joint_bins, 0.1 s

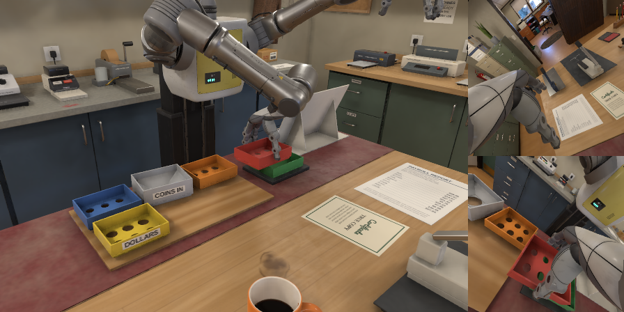R joints 103 50 -121 84 -39 86 33, 533 -193 90, 1 0 -100, -100 3 -1, 94, tips 10 -4 134, 25 107 135, 7 107 135, -11 108 132. L joints 112 38 -64 48 -102 89 -146, 750 62 454, 0 0 -100, -100 0 0, 104, tips 9 10 133, 25 -112 135, 6 -113 135, -11 -113 131. Torso joints 700. Camera 1186 -882 505, -68 61 -42, 67 75 1

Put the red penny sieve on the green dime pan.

128 122 131 129 130 124 134 195 128 128 128 128 128 128 128 128 128 128 128 128 128 128 128 128 128 128 128 255 128 128 128 128 128 128 128 128 128 128 128 128 128
